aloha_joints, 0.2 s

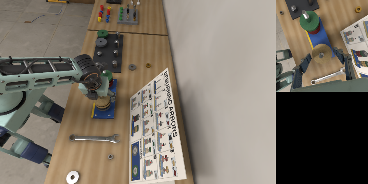R joints 54 43 81 124 -38 50 -49, 400 130 121, -2 25 -97, 99 12 1, 92. Torso joints 330. Base. Camera 600 -221 758, -6 56 -83, 97 23 9
[0.947, 0.750, 1.419, 2.156, -0.669, 0.877, -0.860, 0.67, 0.330, 0.000, 0.000, 0.000]

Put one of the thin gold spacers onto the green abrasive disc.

[0.978, 0.737, 1.483, 2.132, -0.640, 0.932, -0.846, 0.67, 0.330, 0.000, 0.000, 0.000]
